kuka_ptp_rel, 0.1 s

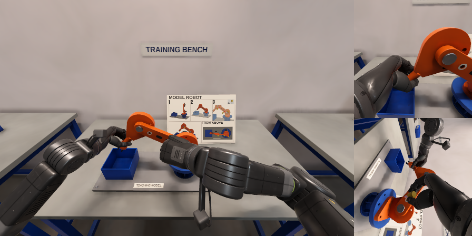R joints 68 24 -58 137 32 -89 -2, 419 2 1035, 73 -8 -67, 22 97 12, 11, tips 16 34 124, 23 60 125, 7 61 125, -10 43 55, -22 42 51. L joints 32 47 -18 124 37 -64 70, 526 204 992, 40 -55 -74, -91 -31 -26, 15, tips 16 -34 124, 22 -62 125, 5 -66 125, -12 -72 121, -29 -63 109. Torso joints 258. Base. Head 0 29. Camera 119 0 1368, 84 0 -54, 0 -100 0

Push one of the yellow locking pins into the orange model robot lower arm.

R: PTP_REL {A1 0.59, A2 -0.95, A3 -2.35, A4 0.06, A5 -3.15, A6 0.29, A7 -1.43}
R: GRIP(0.0)
L: GRIP(0.0)
